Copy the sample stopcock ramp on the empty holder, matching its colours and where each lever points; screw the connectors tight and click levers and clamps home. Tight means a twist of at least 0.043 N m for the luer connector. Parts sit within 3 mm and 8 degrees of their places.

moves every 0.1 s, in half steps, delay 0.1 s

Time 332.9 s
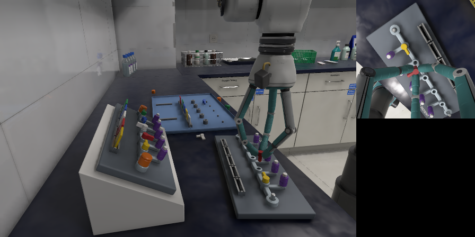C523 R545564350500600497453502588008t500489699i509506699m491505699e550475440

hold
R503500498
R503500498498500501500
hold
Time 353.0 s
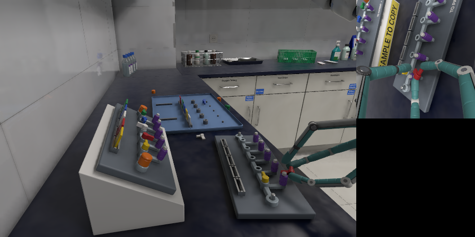C523 R557567343426560528556580478022t500485698i516507699m483509699e568471381

R494482506518488492500
R484464513538472481500
R470446528563452465500
R460438539582436454500
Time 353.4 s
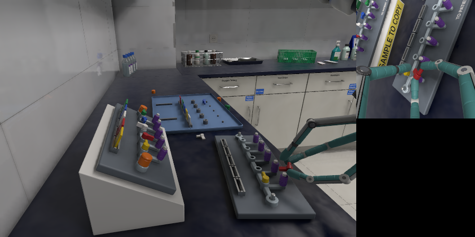C523 R555563344427562529564577497022t500485698i516507699m483508699e567466382

R448442550593424446500
R438450557598416441500
R431464566598412438500
R427474570597410437500
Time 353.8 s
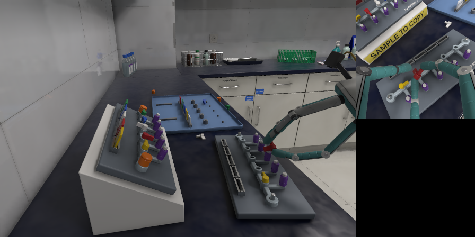C523 R546556353433567532570542558022t500485698i516507699m483508699e563451392

R422484573595408436500e484438573
R420490574594406434500
R418494575590404432500
R418496575587402431500e481482589
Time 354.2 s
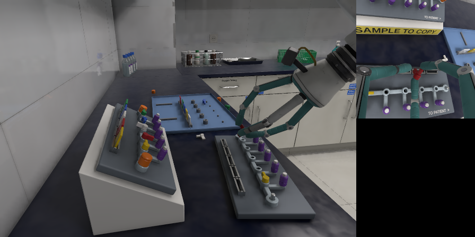C523 R534554364441572536536483592022t500485698i516507699m483508699e560443403

R418498575584400428500e481492593
R418500575581398427500e477524602
R424510572578396427500e477548607
R428520568575394426500e479564599
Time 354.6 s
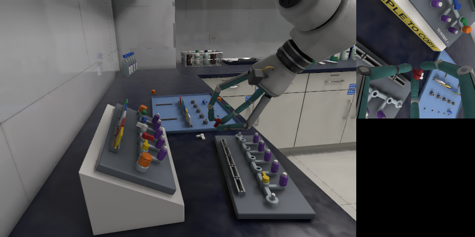C523 R522555376449577540473442577022t500485698i516507699m483508699e557444418

R436536561571394426500e486558570
R442552553569394427500e490564544
R453568542565396427500e493564520
R464580534558400431500
